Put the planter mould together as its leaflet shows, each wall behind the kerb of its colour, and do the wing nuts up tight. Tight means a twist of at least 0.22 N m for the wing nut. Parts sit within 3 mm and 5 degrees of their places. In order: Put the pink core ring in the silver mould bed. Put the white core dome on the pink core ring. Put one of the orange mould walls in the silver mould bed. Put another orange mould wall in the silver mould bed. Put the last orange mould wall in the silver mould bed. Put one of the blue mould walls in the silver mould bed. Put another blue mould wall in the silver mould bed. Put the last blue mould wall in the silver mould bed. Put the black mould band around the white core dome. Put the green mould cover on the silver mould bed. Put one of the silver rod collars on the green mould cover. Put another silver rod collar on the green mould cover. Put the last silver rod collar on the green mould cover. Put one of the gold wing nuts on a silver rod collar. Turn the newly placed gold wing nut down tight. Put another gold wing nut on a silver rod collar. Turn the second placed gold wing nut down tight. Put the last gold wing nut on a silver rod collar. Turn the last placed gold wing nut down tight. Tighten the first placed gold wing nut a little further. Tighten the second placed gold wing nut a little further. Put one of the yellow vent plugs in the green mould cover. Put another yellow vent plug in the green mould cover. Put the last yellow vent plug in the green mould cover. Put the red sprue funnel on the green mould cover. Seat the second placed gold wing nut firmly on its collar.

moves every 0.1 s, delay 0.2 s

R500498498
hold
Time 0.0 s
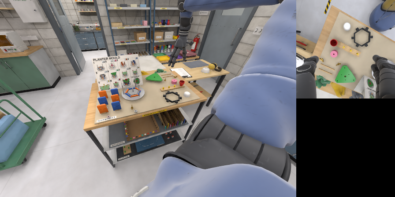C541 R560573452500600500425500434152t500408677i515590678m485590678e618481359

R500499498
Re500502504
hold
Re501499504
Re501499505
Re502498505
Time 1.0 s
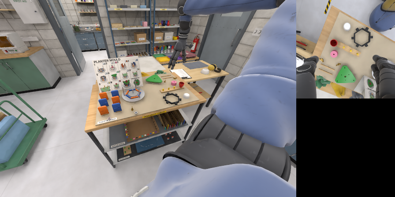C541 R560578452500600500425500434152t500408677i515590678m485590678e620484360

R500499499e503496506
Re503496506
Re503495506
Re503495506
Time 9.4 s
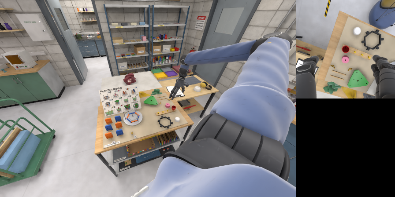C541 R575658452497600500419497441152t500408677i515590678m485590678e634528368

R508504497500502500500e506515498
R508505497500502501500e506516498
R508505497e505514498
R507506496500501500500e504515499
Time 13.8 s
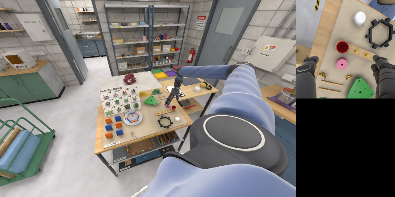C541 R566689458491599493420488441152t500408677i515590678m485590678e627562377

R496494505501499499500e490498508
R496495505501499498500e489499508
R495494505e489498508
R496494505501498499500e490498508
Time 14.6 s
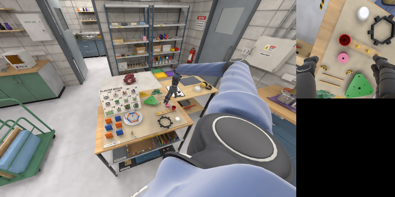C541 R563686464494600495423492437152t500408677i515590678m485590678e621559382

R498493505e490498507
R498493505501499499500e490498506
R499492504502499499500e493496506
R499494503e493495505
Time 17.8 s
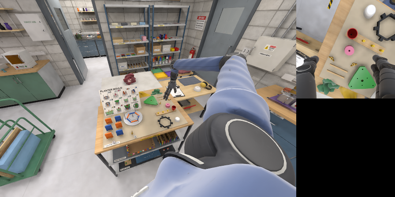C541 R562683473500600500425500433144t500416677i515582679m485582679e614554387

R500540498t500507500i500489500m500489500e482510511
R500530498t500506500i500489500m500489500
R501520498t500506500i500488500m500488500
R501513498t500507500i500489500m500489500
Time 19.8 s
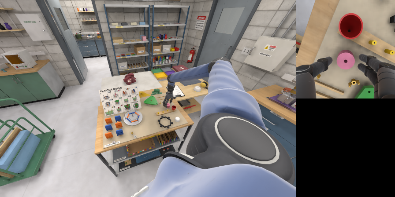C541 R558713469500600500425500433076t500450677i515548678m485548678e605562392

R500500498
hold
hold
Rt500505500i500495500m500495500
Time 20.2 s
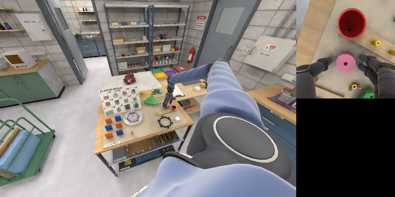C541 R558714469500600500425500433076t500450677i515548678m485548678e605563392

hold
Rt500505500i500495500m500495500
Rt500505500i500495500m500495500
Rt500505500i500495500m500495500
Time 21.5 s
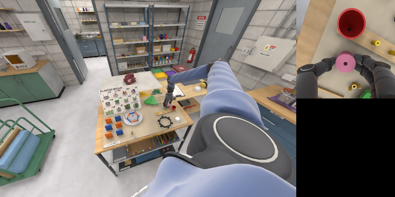C541 R558714469500600500425500433047t500464677i515533678m485533678e605563392

Rt500515496i500490497
Rt500515496i500488497m500488497
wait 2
R500488499
R500480499
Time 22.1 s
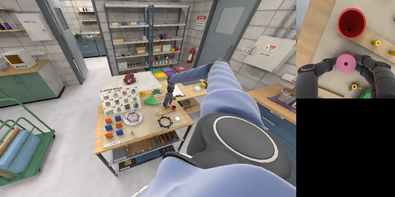C541 R558714469500600500425500433046t500465676i515533678m485533678e605563392

R500480498
R500484498
R500491498499500500500
R500496499
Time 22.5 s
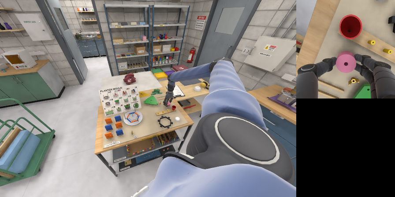C541 R558707470500600500425500433046t500465676i515533678m485533678e608560390

R499498499
Re493499503
hold
hold
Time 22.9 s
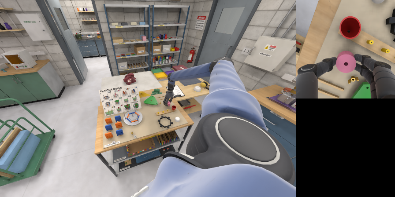C541 R558707469500600499425500433046t500465676i515533678m485533678e607561391

R494493495
R486489492
R474487487
R464487482500499500500
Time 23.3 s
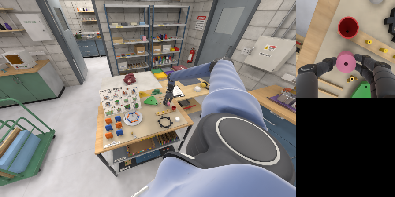C541 R555705468500600500425500433046t500465676i515533678m485533678e607560391

R453486477500498500500
R446484474500498500500e481495511
R444483473499498500500e477494512
R444482474499498500500e475496513
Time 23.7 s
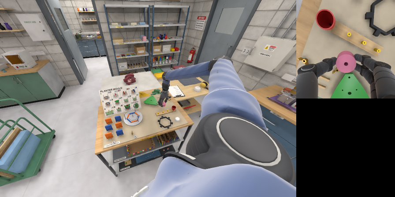C541 R536700459500600500427500432046t500465676i515533678m485533678e604558393

R444483473499497500500e473498514
R444483472499497500500e471497513
R443484472500497500500e468495513
R443483473
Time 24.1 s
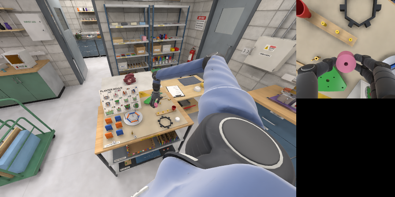C541 R509692446500600500430500429046t500465676i515533678m485533678e594555398

R444483473499498501500
R444483473499497501500
R444483473
R444483473499498500500e458492512
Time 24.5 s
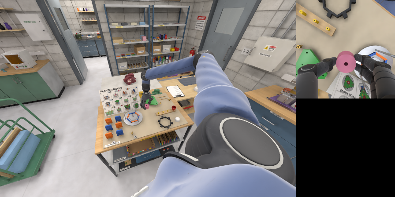C541 R487686436500600500432500426046t500465676i515533678m485533678e580554403

R447484474499498500500e458493510
R452485477500498500500e463495508
R463489481e469499505
R473494486e478500504
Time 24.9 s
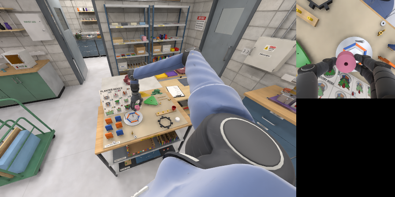C541 R463680425500600500435500424046t500465676i515533678m485533678e562551407

R485503490e485506502
R493506495e493505502
R498505497e498505501
Re498501500
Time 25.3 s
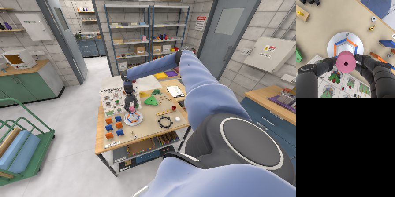C541 R457681422500600499435500424046t500465676i515533678m485533678e555552408

hold
R500497499
hold
hold
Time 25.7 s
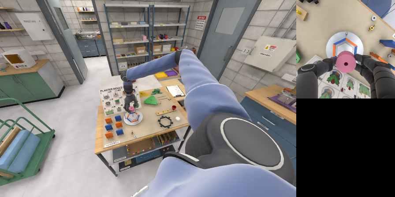C541 R457680422500600499435499424046t500465676i515533678m485533678e555550408

hold
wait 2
R501509500
R502520502
R502524502
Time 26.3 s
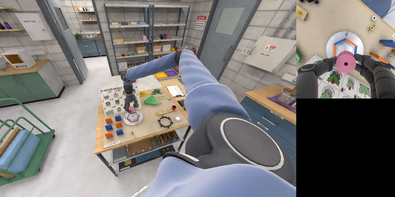C541 R457682422500600499435499424046t500465676i515533678m485533678e554551408

R500521500
R500516498
R500511497
R500504498
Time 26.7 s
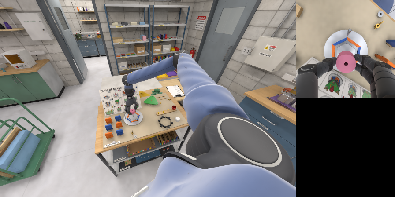C541 R458693423500600499435499424046t500465676i515533678m485533678e553557408

hold
hold
hold
hold
hold
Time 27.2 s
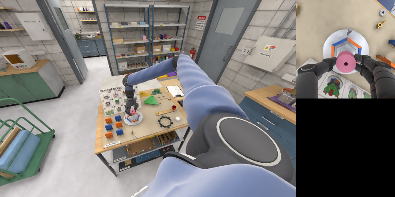C541 R457694423500600499435499424046t500465676i515533678m485533678e553558408

hold
R499503497500500501500
R499508497501500501500e498505500
R500511498e496506500
R500513498e495508500
R500518498e494511500
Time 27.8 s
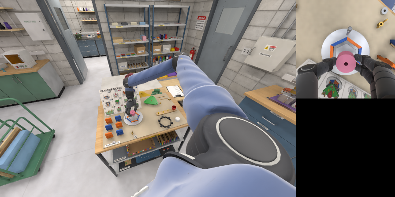C541 R457699423499600500435499424046t500465676i515533678m485533678e552560408

R500520499
R500517498
R500511498
R500505498
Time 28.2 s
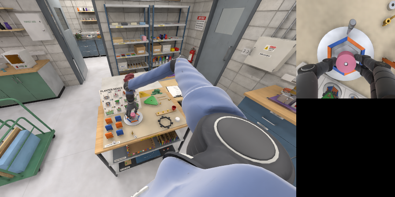C541 R457707423499600500435499424046t500465676i515533678m485533678e550564408

hold
hold
hold
R500498499t500507499i500494499m500494499
Rt500500501i500499500m500499500
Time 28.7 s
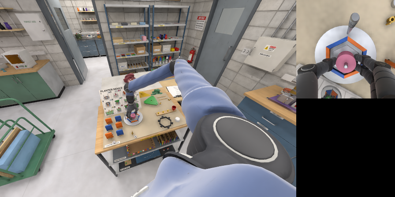C541 R457708423499600500435499424048t500463677i515533678m485534678e549565408

Rt500499500i500501500m500501500
R500498498t500498500i500503500m500503500
R500497499t500497499i500504500m500504500
R500495499t500492500i500509500m500509500
R500486498t500493500
R500475498t500496500
R500462499
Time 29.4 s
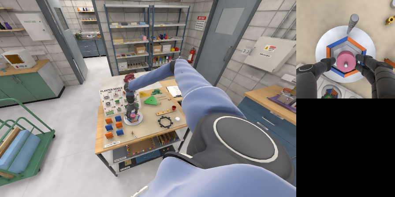C541 R457704423499600500435499424064t500456677i515542678m485542678e550564408

R500453499e509478500
R501451498e509476500
R503453498e510478499
R510464498e515485498
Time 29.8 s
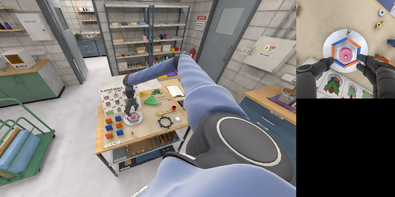C541 R457688423498600500435499424065t500455677i515543678m485543678e555554408

R520476498e522489497
R534491497
R543500496
R553508496
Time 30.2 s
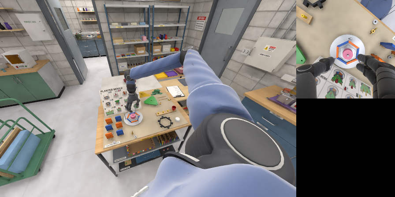C541 R469679422499600500435499424065t500455677i515543678m485544678e566550407

R557509495
R558510495
R558509495
R558509495
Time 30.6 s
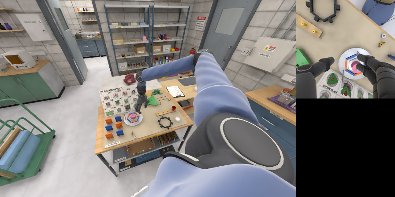C541 R490683421499600500435499424065t500455677i515543678m485544678e588553400

R559509495
R559510495
R559510495
R558510495
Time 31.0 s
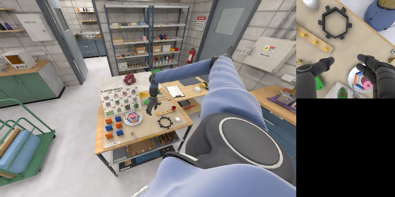C541 R516688420499600500435499424065t500455677i515543678m485544678e610557389

R558509495
R558509496
R558509496
R558510495e536507466
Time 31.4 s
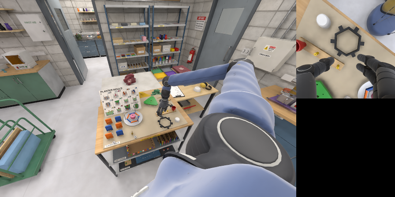C541 R544693419499600500435499424065t500455677i515543678m485544678e629559376

R558510495e533508465
R552510495e527506469
R544510496e520504476
R531514497e510503487
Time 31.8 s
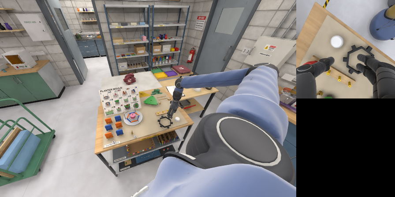C541 R566696417499600500435499424065t500455677i515543678m485544678e644559361

R518517497
R508515499
R503512499
R501506498
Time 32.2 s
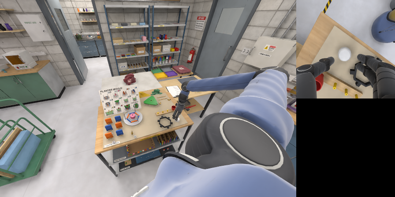C541 R575704417499600500435499424065t500455677i515543678m485544678e647560358

R500500498
hold
hold
hold
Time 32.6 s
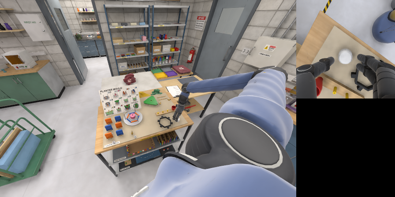C541 R576706417499600500435499424065t500455677i515543678m485544678e647560358

hold
hold
hold
R499499499
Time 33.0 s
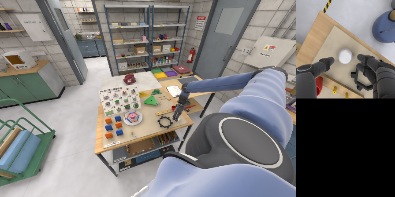C541 R576706417499600500435499424065t500455677i515543678m485544678e647560358

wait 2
R500498499
hold
R501501499t500497500i500503500m500503500
R502507499
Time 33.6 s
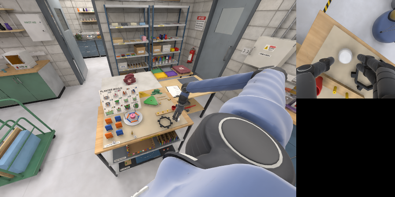C541 R575706417499600500435499424066t500455677i515543678m485544678e646560358

R502511499t500497500
R501510499
R500509498
R500508498
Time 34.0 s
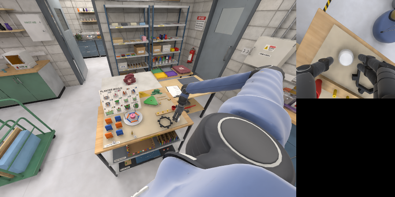C541 R576711417499600500435499424071t500452677i515546678m485546678e644560360

R500507498
R500506498
R500504499
R500501499
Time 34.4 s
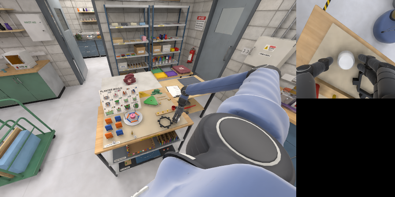C541 R576715417499600500435499424071t500452677i515546678m485546678e643560363

R500499498
R500499498
Ri500501500
R500499498500500499500t500505500i500495500m500495500
hold
Rt500505500i500495500m500495500
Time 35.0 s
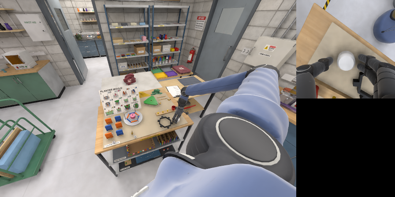C541 R576715417499600500435499424071t500452677i515546678m485546678e642560363

Rt500505500i500495500m500495500
Rt500505500i500495500m500495500
Rt500505500i500495500m500495500
Rt500505500i500495500m500495500
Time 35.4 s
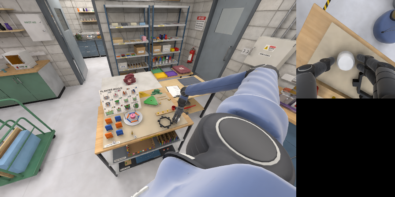C541 R576715417499600500435499424061t500459677i515540678m485544678e642560363

Rt500505500i500494500m500495500
Rt500505500i500494500m500495500
Rt500501500i500494500m500494500
Ri500499500m500494500
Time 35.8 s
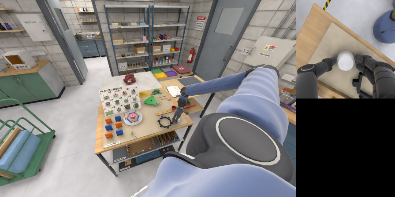C541 R576715417499600500435499424051t500464677i515534679m485542679e642560363

Rm500494499
Rm500494499
Rm500494500
Rm500495500
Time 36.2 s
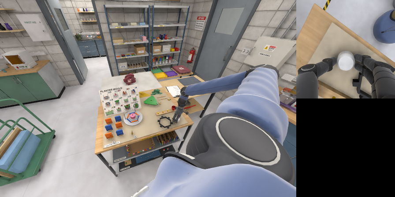C541 R576715417500600500435499424047t500464677i515534679m485535678e642560363

Rm500495500
Rm500495500
Rt500504499i500496499m500498499
R500494499t500510497i500492498m500495498
R500485499t500515496i500488497m500491497
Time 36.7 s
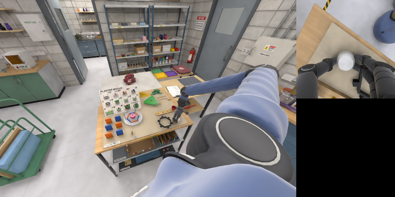C541 R576715417500600500435499424045t500464677i515534678m485531678e642560363

R500480499m500490497
R500482498m500490498
R499488498
R499494499
